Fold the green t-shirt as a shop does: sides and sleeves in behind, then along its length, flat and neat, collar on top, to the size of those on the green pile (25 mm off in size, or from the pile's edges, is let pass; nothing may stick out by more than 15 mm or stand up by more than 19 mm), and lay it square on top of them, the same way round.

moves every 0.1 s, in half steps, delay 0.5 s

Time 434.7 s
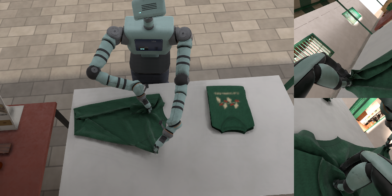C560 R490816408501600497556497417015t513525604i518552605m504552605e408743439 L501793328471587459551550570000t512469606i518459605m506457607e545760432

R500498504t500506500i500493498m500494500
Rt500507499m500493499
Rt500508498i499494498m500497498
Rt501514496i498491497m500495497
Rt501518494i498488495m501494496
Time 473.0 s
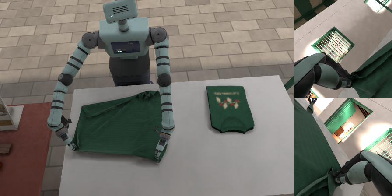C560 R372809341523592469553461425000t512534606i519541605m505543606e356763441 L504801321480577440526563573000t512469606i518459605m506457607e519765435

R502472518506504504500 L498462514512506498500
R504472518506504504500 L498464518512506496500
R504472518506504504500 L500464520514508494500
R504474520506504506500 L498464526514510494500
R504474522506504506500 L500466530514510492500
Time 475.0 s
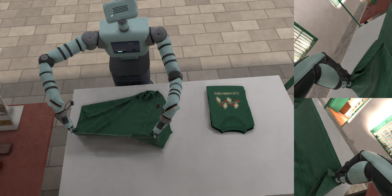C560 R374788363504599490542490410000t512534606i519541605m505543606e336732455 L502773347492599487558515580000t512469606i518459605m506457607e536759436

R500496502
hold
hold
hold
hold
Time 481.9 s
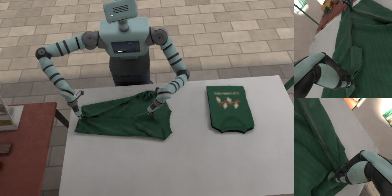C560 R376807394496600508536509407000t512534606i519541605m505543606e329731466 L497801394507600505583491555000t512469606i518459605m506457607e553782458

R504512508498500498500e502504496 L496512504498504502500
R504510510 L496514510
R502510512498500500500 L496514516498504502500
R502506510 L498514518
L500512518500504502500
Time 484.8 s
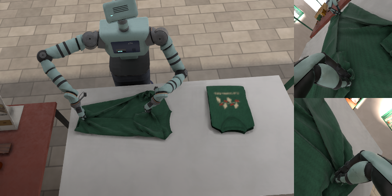C560 R378815396498600505536506407000t512534606i519541605m505543606e329735465 L492813405504600502588495547000t512469606i518459605m506457607e552792468

hold
hold
hold
hold
hold
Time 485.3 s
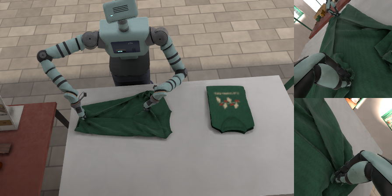C560 R378815396498600505536506407000t512534606i519541605m505543606e329735465 L490814409504600502588495547000t512469606i518459605m506457607e552793470

hold
Rt503525489i497485493m499492496 Lt503474489i497514493
Rt502513495i499496498m498500498 Lt502486494i499504498m497502497
Rt501494499i500513502m499512500 Lt501504498i500486502m498488499
Rt501483499i500520501m499517500 Lt501515499i500478501m499482499
Rt502482499i500521501m500515500 Lt501519500i499479500m499483499
Ri499517498m499515499 Lt500515500m499488499
Rt500493499i499507498m499511499 Lt500506500i499495499
Rt500498500
Rm500503500
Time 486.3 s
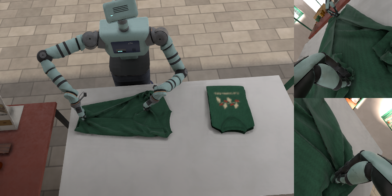C560 R378815396498600505536506407000t511533605i518542605m504545605e329735465 L490814409504600503588495546000t512468605i519457606m504455606e552794471

Rm500500501
Rt500501500m500498501
Rm500497501
R500494500 L504496504
R500484494498500498500m501497500 L512490512
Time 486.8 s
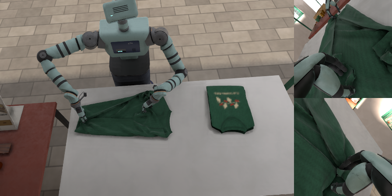C560 R378815396498600505536506407036t513516604i518562605m503566604e329735465 L490814409504600503588495546036t513485604i518437605m503437605e552794471

R500476492 L518484516
R500470492498498500500m500499500 L518478518498500500500
R502470494498496500500 L514474516
R504470494498496498500 L512470512500498502500e512492500
R504470494498496498500 L512470508500498502500e510492498
R502470492498494500500 L512472504500496502500e510488496
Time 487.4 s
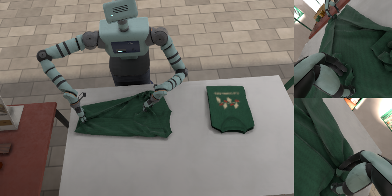C560 R378813394498600504536505407033t513517605i517562605m503563605e329734465 L492813410504600502588495547035t513485605i518437605m503436605e553793472

R504470490498492500500 L510470502498494502500e510486496
R504472490498492498500 L510468500498494502500e510486494
R504472488498492498500 L510468500500494502500e510486492
R504474486498494500500 L510470498500492502500
R506474486498494500500 L508470496498492502500
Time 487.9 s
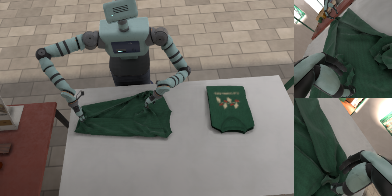C560 R379806392499600503539503408033t513517605i517562605m503562605e329731466 L495807413503600501588496548035t513485605i518437605m503436605e558791473

R506474484498492500500 L508468496498492500500
R504476484498492500500 L508468494500494500500
R504476482498492498500 L506468492500494502500
R504478484498494498500 L504470492498494502500
R504486492 L502482496
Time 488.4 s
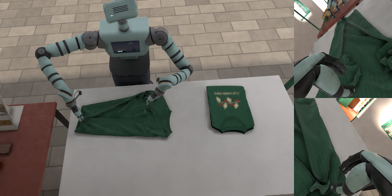C560 R379799388500600501545501411033t513517605i517562605m503562605e330729465 L498799412501600501584498554035t513485605i518437605m503436605e561787472

L502494500
hold
hold
hold
hold
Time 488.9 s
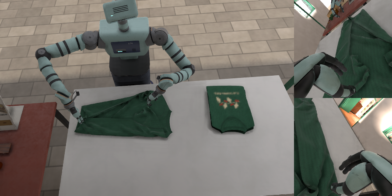C560 R380794383501600500551499414033t513517605i517562605m503562605e331728463 L499791410501600500581500559035t513485605i518437605m503436605e563782468

B494500498
B481499495
B467499491
B455499488
B448498486
B449498486
B456499488
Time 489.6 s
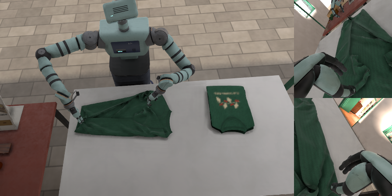C560 R380794384500600500551500414033t513517605i517562605m503562605e331728464 L498792410500600500581500558035t513485605i518437605m503436605e563782469

B468499491
B483500496
hold
hold
L502498498
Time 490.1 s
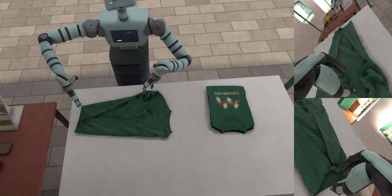C560 R371793416501600499547499412033t513517605i517562605m503562605e327728494 L491790436501600499584500554035t513485605i518437605m503436605e559782488

hold
hold
hold
hold
hold
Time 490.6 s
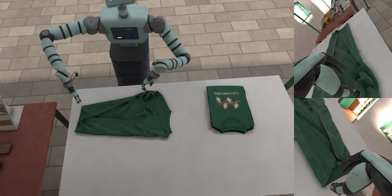C560 R370794420500600500546500411033t513517605i517562605m503562605e326728504 L490792440500600500585500553035t513485605i518437605m503436605e558782495

hold
R514498490500494500500 L502504500500502500500t500499500i500501500m500501500
R526502478500488500500 L506510496500504500500
R528504470500486500500 L508512492500504500500
R528506470500484500500 L506512492500504500500
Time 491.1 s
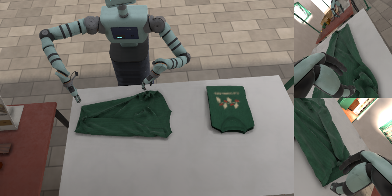C560 R370794421500600500546499411033t513517605i517562605m503562605e326728504 L490791441501600499585500553035t513485605i518437605m503436605e558782495

R528508472500484500500 L506512494500504500500
R528508474498486500500 L506512494500506500500
R526510474498486502500 L504512494
R526512474498486502500 L504512494500504502500
R526514474500488500500 L506512494500506500500
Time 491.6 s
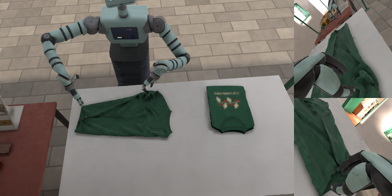C560 R375795416500600500554500416033t513517605i517562605m503562605e329731498 L491794439501600500586500551034t513484604i518438605m503437605e558783495

R524516474500488500500 L506512492500506500500
R524518476498486500500 L506510492
R522518478498488500500 L506510494498504500500
R514510488498494500500
R504502498 L500500502
